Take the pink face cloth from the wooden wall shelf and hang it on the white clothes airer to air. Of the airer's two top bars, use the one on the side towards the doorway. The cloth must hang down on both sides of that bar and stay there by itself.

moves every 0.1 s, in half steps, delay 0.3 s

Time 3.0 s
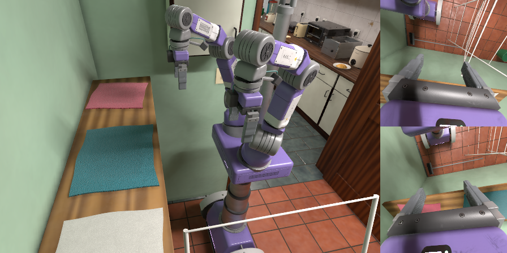C537 R491600455500600500519500402094e535580501 L535600380500600500519500402094e586574424

hold
R499498502 L491502504498504501500
R496498507 L474506513496512501500
R492496517499502502500 L453512525494522500500
R488494524499504502500 L435518538492530500500
R485492531497504503500 L421524552486538504500
R484490535497504503500 L409530563483544507496
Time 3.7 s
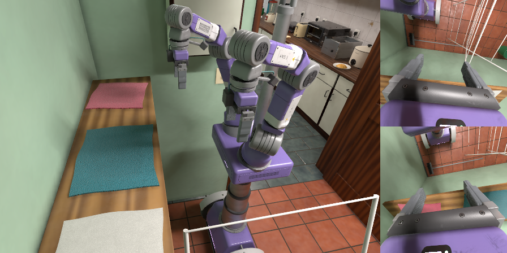C537 R490599456500600500519500402094e535580501 L532600382500600498513498401094e586574424

R484488540497504503500 L407532572482546509500
R483488538497504503500 L409534580480546511500
R483488538497504505500 L413534585479546514500
R485490539499506504500 L419534592479546516497e483502484
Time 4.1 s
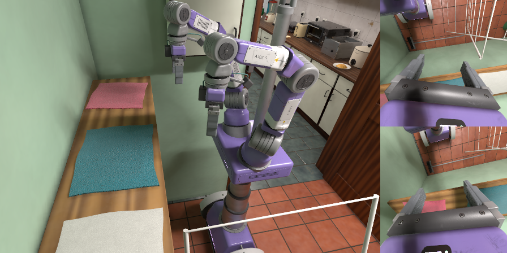C537 R487597464497600497516498401094e536578507 L512607395494599487480486403090e584574420

R486488541497506503500 L426536596478544520500e480504480
R486488541497504503500 L431538599479542522500
R486488541497504505500 L436536604479540524500
R487490538497504505500 L439534605480540526497
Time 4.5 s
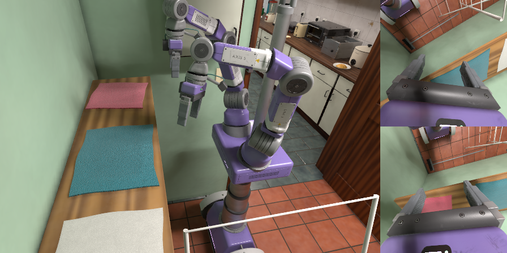C537 R484595471495600496512497401094e536577511 L496613412480595477455470416087e581575416

R489490538497504503500 L442534610479540528500
R490490540497506503500 L446534616479538530500e413522490
R490488540497506505500 L450534617481538530500e413522508
R491490537 L451534614481538530496e415520522
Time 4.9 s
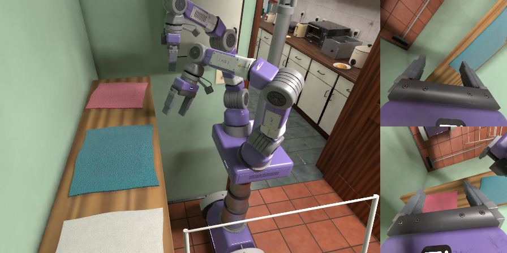C537 R481593479492599493510494401094e537577517 L483621434456585472441449438084e569579405

R493490535499504502500 L449532611481536532500e416522535
R493490535497506503500 L445530612482536534500e417526545
R495490535497504505500 L442530610483536531500e422530548
R496492532499502502500 L440528603485536529500e428532548
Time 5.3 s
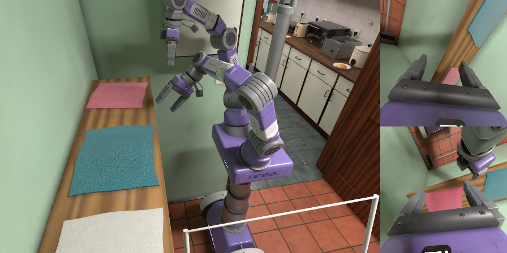C537 R479590488489599492507493400094e538576521 L472628459431568476441428465080e550584406

R496494526499502502500 L443524583486532526500e440532541
R498496517 L448518563489526521497e452528531
R498496509498502501500 L457512542491518515500e466522521
R500498506500502500500 L469508525494512508500e478516512
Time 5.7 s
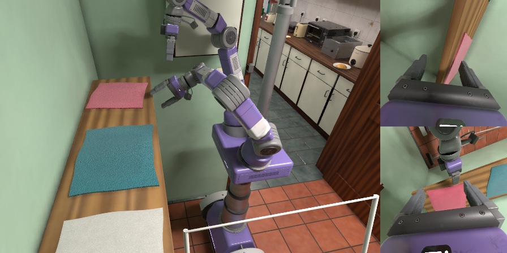C537 R478588495486599490504491401094e539576525 L461634482413549489452413489080e533590416

L480504511497506505500
hold
hold
hold
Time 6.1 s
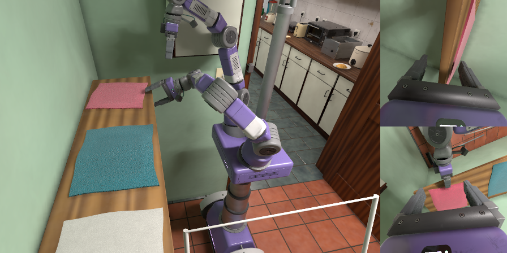C537 R477588497486598490503490401094e540576527 L453637491408540498460408499077e525595422

hold
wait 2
L496502499
L480504495501498502500
L461508492
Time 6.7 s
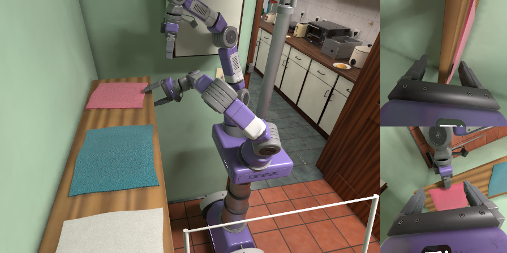C537 R477588497486598490503490401094e540576527 L452637491408539498461408499077e525595422

L452510490499496502500
L454512489499496504500
L469518494
L489524497
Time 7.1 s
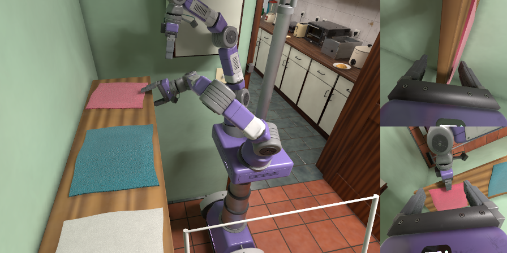C537 R478588497485598490503490401094e540576527 L447638490408538497462408499077e523597422

L511518501
L526514504499500498497
L539512508e504496501
L548512510
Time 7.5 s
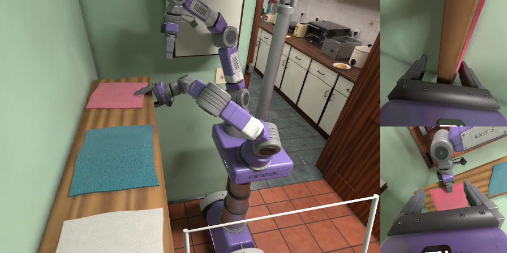C537 R478588497485598490503490401094e540576527 L442641489407536496464407498078e520600423

L553512511
L553514511
L546514511
L537512509500500494460
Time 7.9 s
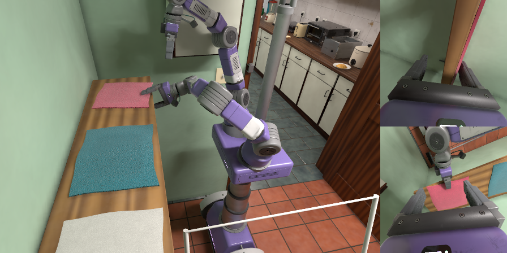C537 R477588497486598490503490401094e540576527 L449640490406535496466406498076e521598423

L522498507500500494460
L513496503498500492460
L507492502497500490460
L503490503499500490466e505498495
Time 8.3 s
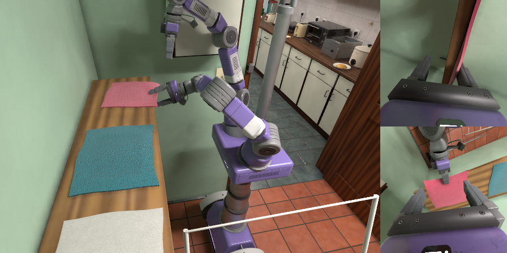C537 R478588497486598490503490400094e540576527 L457638492406533495467406497056e524595425

L501492502
L494482500
L496484499
L500492500
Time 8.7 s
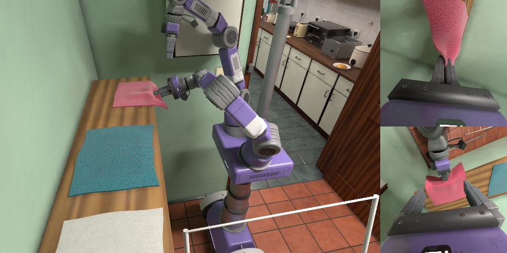C537 R478588497485598490503490401094e540576527 L458634492406535495465406498007e526593424

hold
L500498500
hold
L500500500
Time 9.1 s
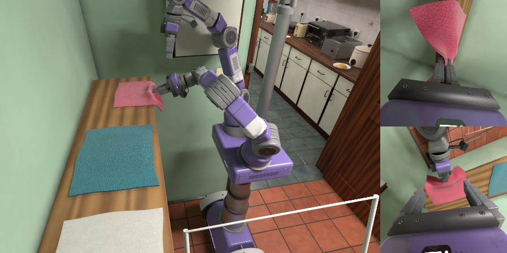C537 R478588497486598490503490401094e540576527 L458631492407536495464407498007e527593424

hold
L502496501
L505482505
L512462507501498502500
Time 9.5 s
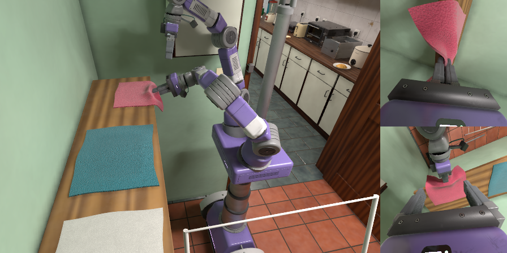C537 R477588497486598490503490401094e540576527 L457631492407536495464407498007e527593424

L524440504500494506500
L536422497499490513500
L549410483500486515500e542470501
L559408466500484516500e551468491
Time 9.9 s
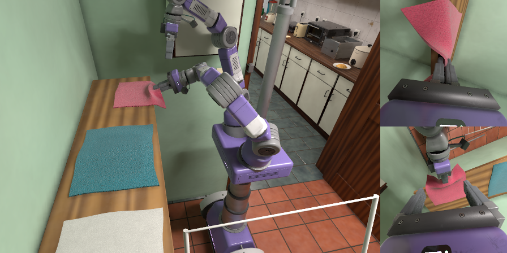C537 R477588497486598490503490401094e540576527 L459626493407535494465406498007e529591424

L567412447498482517500e563464481
L569422432498478515500
L570432421500476515500
L568442414499476513500
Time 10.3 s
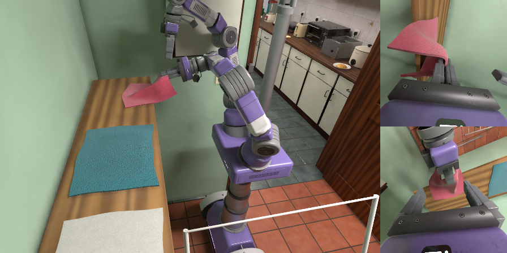C537 R477588497486598490503490401094e540576527 L470607488404525485476403495007e538585424

L568452406499476511500
L567458400499474511500
L566462396498472509500
L563468394498472507500
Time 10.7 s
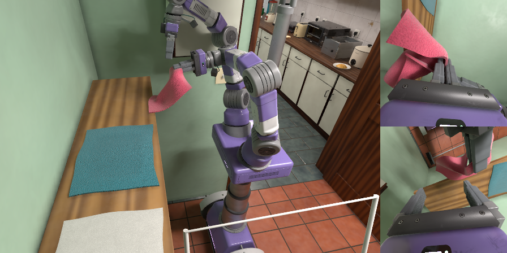C537 R477588497486598490503490401094e540576527 L485593471406515469486401493007e556578418

L561474393498472507500
L558478392500472506500
L557480388499472504500
L555484386499472504500
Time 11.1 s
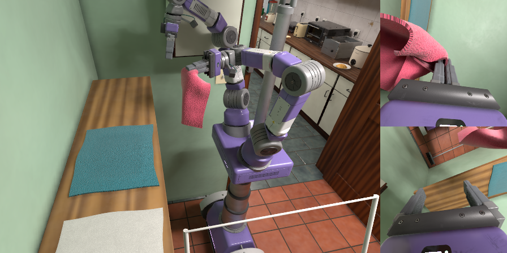C537 R478588497486598490503490401094e540576527 L499585449413509451494400493007e587575415

L552486385499470504500
L552490385499468502500
L550494383499468502500
L547496382499466502500
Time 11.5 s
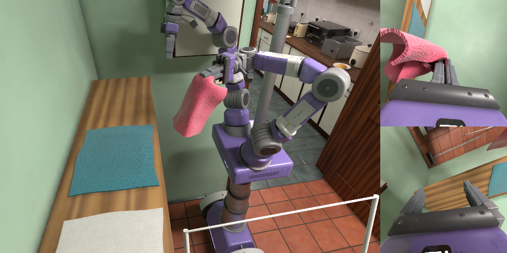C537 R477588497486598490503490401094e540576527 L511581425425505434499400493007e612582417

L544498383498466501500
L542498384500464500500
L541502382500464500500
L539504380499464498500
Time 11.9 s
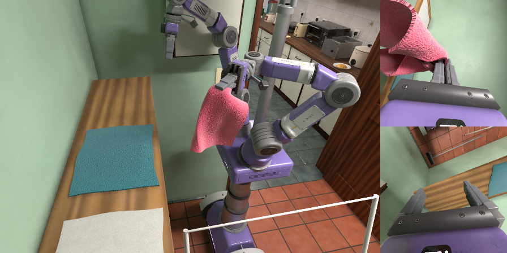C537 R478588497486598490503490401094e540576527 L522580400442504418502400494007e624588419

L535506381499462498500
L533508382499460498500
L529512381499460498500
L525514382499460498500
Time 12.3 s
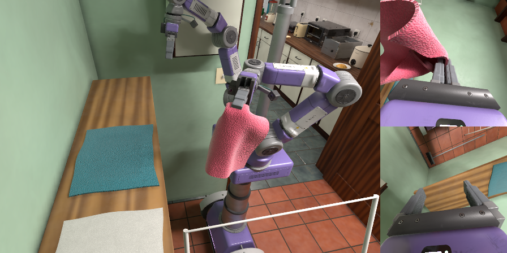C537 R478588497485598490503490401094e540576527 L531581374465505406502400494007e626588423

L523514384499460498500
L519514394499462496500
L512514412499468496500
L507512432499474498500
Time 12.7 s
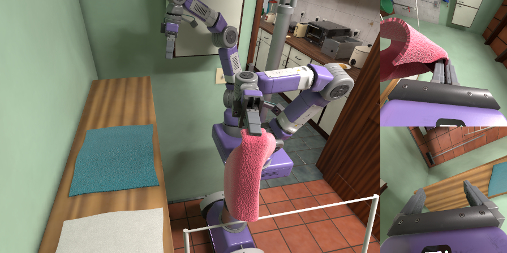C537 R478588497485598490503490401094e540576527 L538584349494506400502400494007e616582423

L504508453500482500500
L503504472500488500500
L501502487
L499500496
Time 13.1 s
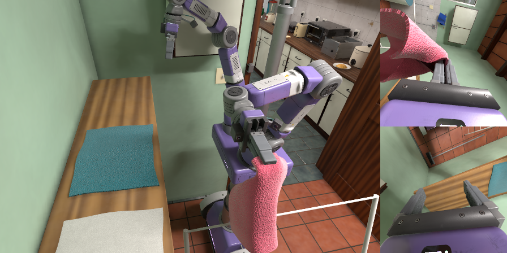C537 R477588497485598490503490401094e540576527 L541586331517506402501400494007e602578418

hold
hold
hold
hold
